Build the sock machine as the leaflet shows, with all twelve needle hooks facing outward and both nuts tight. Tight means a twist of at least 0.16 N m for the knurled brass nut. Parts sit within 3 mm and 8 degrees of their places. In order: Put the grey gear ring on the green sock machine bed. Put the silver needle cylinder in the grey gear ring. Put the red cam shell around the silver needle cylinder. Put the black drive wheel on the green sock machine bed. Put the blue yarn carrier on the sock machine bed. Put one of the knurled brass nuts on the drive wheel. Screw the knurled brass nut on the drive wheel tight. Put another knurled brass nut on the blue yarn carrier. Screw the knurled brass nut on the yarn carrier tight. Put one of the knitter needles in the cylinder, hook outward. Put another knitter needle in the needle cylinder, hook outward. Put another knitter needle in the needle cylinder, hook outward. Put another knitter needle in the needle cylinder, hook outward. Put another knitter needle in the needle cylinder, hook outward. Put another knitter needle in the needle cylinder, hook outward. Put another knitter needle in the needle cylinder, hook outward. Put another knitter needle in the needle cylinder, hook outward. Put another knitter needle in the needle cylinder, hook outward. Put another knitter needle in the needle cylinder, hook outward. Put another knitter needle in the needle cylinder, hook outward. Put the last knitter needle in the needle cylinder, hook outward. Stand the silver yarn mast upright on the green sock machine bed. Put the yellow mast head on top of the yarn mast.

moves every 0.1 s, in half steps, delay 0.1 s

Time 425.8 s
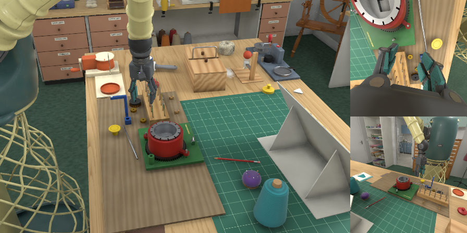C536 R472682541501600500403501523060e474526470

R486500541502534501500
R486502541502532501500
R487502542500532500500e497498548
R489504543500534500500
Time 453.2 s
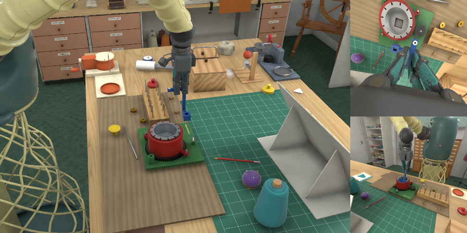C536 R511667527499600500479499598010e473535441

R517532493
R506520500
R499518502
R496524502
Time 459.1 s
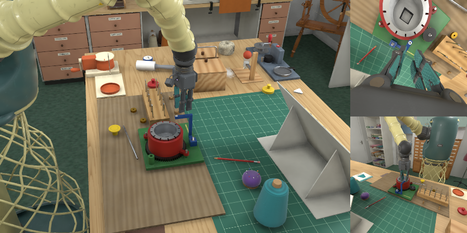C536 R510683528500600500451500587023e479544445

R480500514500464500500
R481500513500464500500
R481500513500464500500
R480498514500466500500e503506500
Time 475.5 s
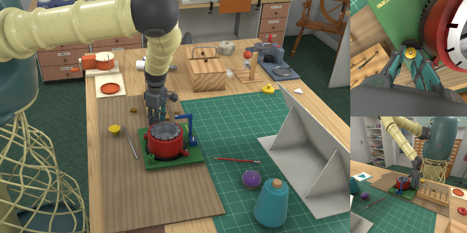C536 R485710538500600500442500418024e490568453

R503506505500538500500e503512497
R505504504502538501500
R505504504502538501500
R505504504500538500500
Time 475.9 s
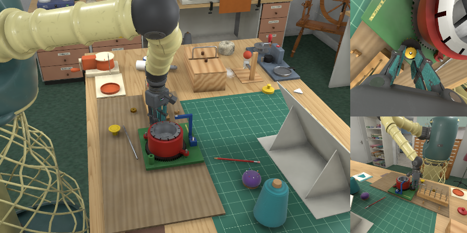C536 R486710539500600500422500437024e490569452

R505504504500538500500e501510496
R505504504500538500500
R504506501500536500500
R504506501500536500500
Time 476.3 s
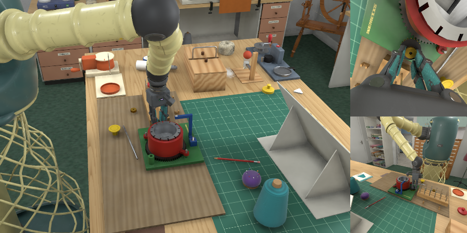C536 R487710539500600500409500458024e490570452

R504506501500538500500e502512494
R504506501500538500500
R504506501500538500500
R506506500500538500500
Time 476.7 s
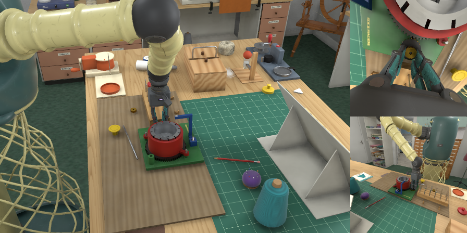C536 R488710539500600500401500488024e491571451

R506506500500538500500e499512492
R506506500500538500500
R504504498500538500500
R504504498500538500500
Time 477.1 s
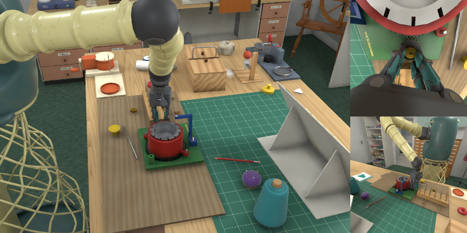C536 R489710539500600500401500515024e491572450

R504504498500538500500e501510493
R504504498500538500500
R504504498500538500500
R505504497500536500500
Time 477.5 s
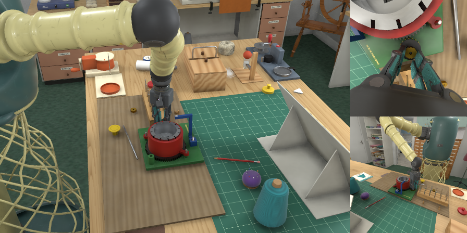C536 R490710539500600500408500539024e491573449

R504504495500536500500e499510489
R504504495500538500500
R504504495500538500500
R504504495500538500500
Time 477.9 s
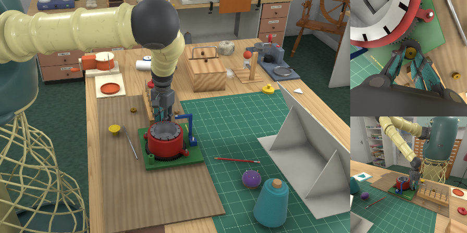C536 R491710538499600500422500562024e490574448

R504504495500538500500e499508492
R502504494500538500500
R502504494500538500500
R501504496500536500500e499508492
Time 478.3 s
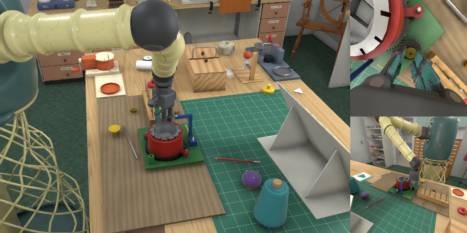C536 R492710537499600500445500584024e490574447

R501504496500536500500
R501504496500538500500
R501504496500538500500e498508493
R501504496500530500500
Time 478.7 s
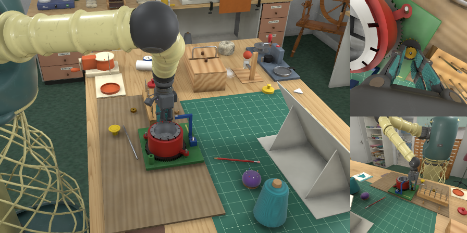C536 R492710536499600500469500595024e490575445

R500504497500520500500
R500504497498510499500
hold
hold
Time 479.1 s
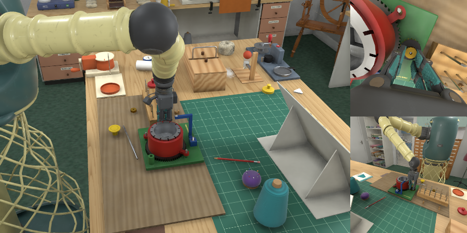C536 R492710536500600500478500598024e490575444

hold
R500502500500500500515
R500502500500500500508
hold
hold
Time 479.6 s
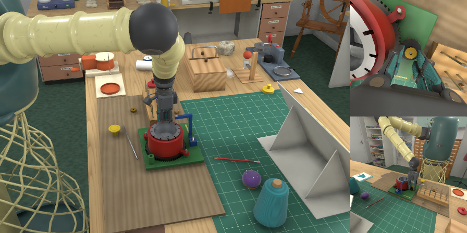C536 R492711536499600500479500598032e490576444

R499500502500498500500
R497500503500482500500
R498500506500464500500e502500507
R496498507500444500500
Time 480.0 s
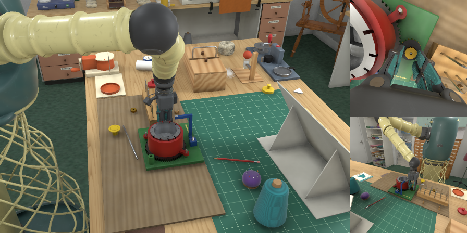C536 R492711536499600500470500595032e490575445

R495500509500428500500e502496513
R495498509500422500500
R491500508500422500500e502494513
R491498508500420500500
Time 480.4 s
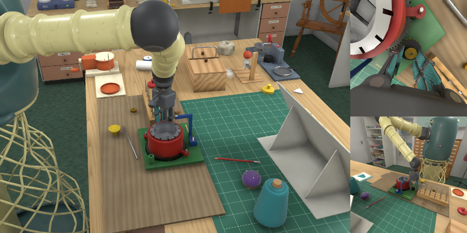C536 R491711538499600500426500567032e490574448

R489500506500420500500e504494511
R490500505500422500500
R489500504501422498500e501494508
R489500501501420498500
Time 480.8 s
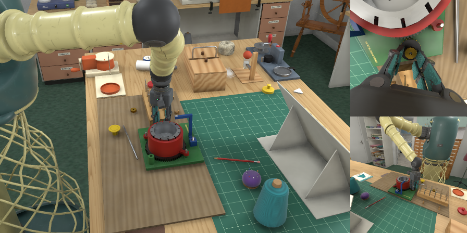C536 R489711539500600500401500514032e491572450

R490498499500422500500e499492504
R490498499500422500500
R490500496500422500500e499494504
R490500494500422500500
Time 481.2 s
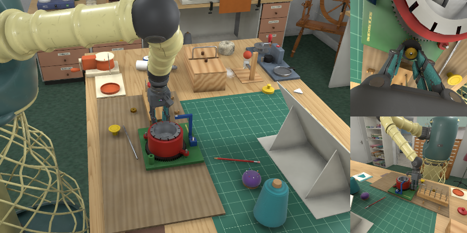C536 R487711539500600500407500463032e491571451

R490500494500422500500e499492502
R492498493500420500500
R494500492500420500500e497492500
R495500490500422500500
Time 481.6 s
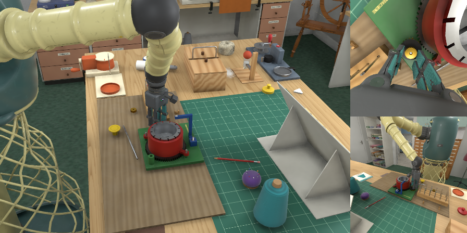C536 R485711537500600500450500413032e490568452

R495500490500424500500e498492499
R498498493500440500500
R500500494500458500500
R500500497500478500500
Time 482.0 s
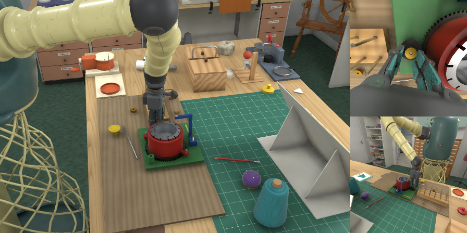C536 R485711536500600500498500400032e490566452

R498500499500494500489
R499500502e500504497
hold
hold
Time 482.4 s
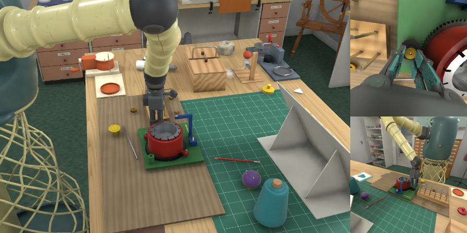C536 R485711535500600500504500400026e490566452

hold
R499498502500512500500
R499498504500524500500
R500498506497536500500e502506501
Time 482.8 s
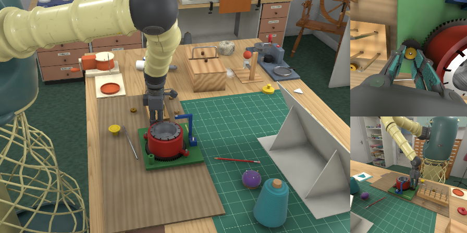C536 R485711536500600500500500400026e490566452

R499498507500546500500
R501498508500552500500
R502498507500552500500e503506500
R502500507500552500500
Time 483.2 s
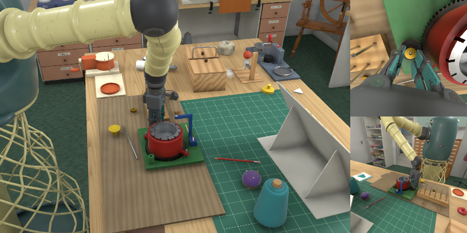C536 R485711537500600500469500405026e490567452

R502500507500550500500e501508498
R505500507500550500500
R505500507500550500500e501510496
R505500507500552500500
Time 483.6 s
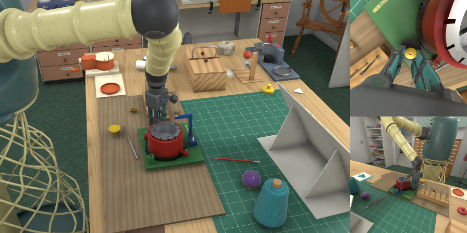C536 R486711538500600500432500427025e490570452

R506500505500552500500
R506500505500550500500e501508496
R506500505500550500500
R507500504500550500500e501508496
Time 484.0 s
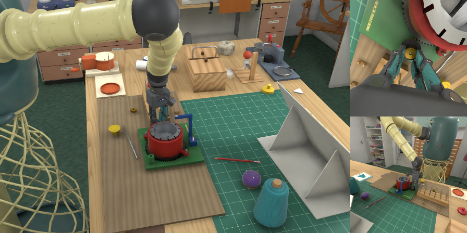C536 R487711539499600500411499454025e491571452

R507500504500550500500
R506500502498550499500e501508496
R507500501500550497500
R507500501501550498500
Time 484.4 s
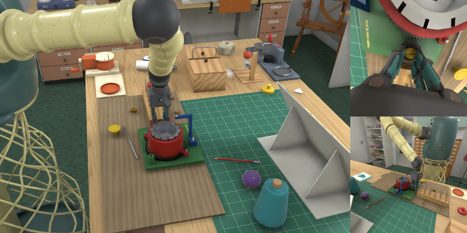C536 R488711539499600499401499490025e491572451

R507500501500550500500e501508493
R507500501500550500500
R507500498500552500500
R507500498500552500500e498506493
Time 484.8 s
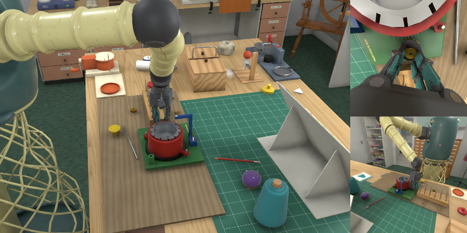C536 R490711539499600500404499528025e491573449

R505500497500550500500
R505500497501550498500e498506490
R505500497500550497500
R505502497498550499500e499508492
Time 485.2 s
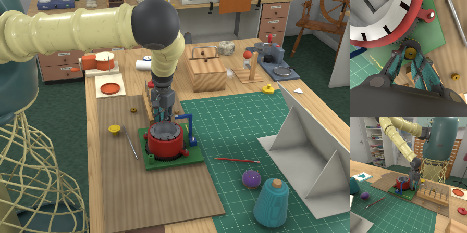C536 R491711538499600500421499562025e490574448

R504502495500550500500
R504500495500552500500
R502500494500550500500
R501500496500538500500e499506492
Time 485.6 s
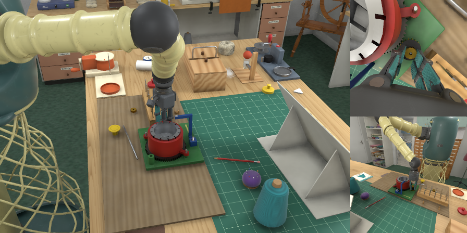C536 R492711537499600500455500589025e490575446

R503500497498526499500
R501500498500514500500
hold
hold
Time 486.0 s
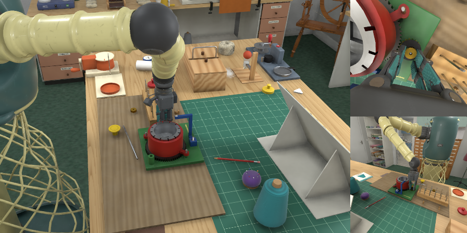C536 R492711536499600500470500595025e490576445

hold
R500498500500500500515
R500498500500500500507
hold
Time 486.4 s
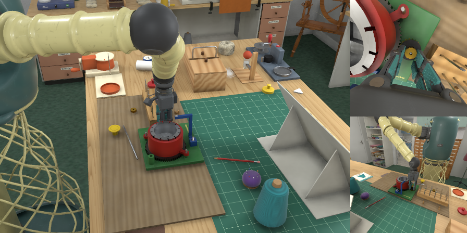C536 R492711536499600500470500596035e490576444

hold
R499500502498496499500
R499500504498482499500
R498500506500464500500e502500504
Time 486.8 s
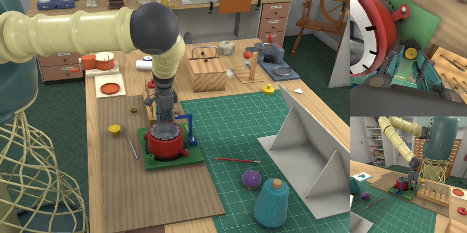C536 R492711537500600500465500594032e490575445

R496498507500446500500
R493500508500432500500e502496510
R492500509500424500500
R491500508500422500500e501494511
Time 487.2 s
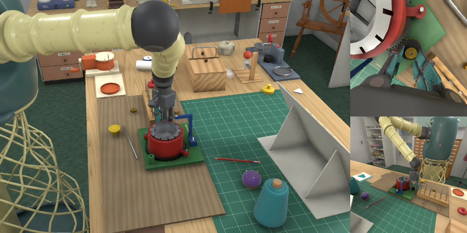C536 R491711538500600500426500567032e490574448

R491498508500424500500
R488500505500424500500e501496508
R489498504500424500500
R490500502500424500500e502494507
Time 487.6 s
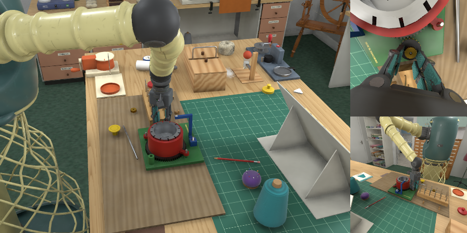C536 R489711539500600500401500516032e491573450

R490498502500424500500
R489500498500424500500e500492506
R490500496500424500500
R490500496500422500500e497494503
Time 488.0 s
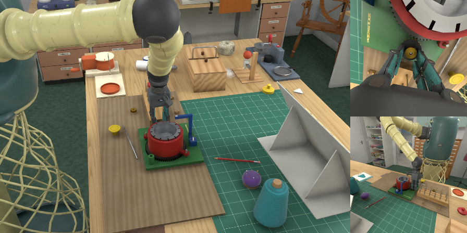C536 R487711539500600500409500460032e491571451

R490500496500422500500
R490500494500424500500e497492500
R494498492500424500500
R495500490499424502500e498492499
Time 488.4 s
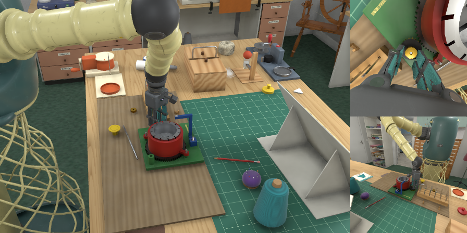C536 R485711538500600500440500420032e490569452

R497498492500424500500
R497500492500426500500e498490499
R497500492500442500500
R497500495500460500500
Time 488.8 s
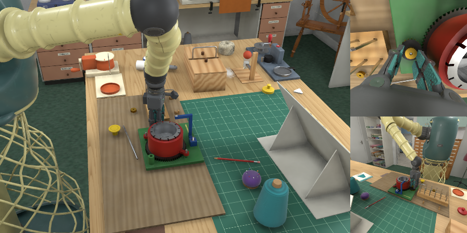C536 R485711536500600500491500400032e490567452

R500500497500478500500
R500498500500494500489
R499498502500500500500
hold
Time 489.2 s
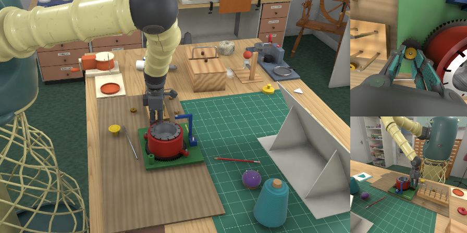C536 R485711535500600500504500400026e490566452

hold
R499498502500502500495
R500498503500512500500
R499498504500524500500e501508496
R500500506500536500500
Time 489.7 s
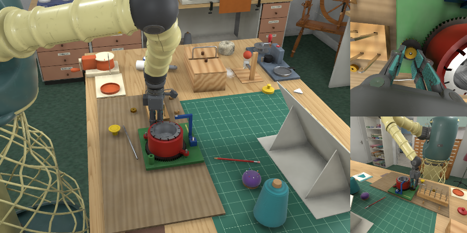C536 R485711536500600500495500400026e490567452

R501500508500546500500
R501500508500552500500e501508498
R502500507500552500500
R502500507500550500500e503510497
